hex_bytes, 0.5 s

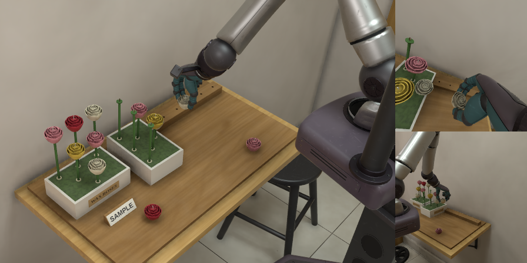R 33 905 1197, 0 100 0, -51 0 86, 35, tips 15 22 124, 24 72 125, 6 72 125, -10 41 57, -22 41 51. Base. Camera 1848, 5 65 76, 100 -7 0

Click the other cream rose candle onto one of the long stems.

C9E9394DE7FE80238DC9E80080F8018067EC8008017EF7FC8058197F3800800800800800800
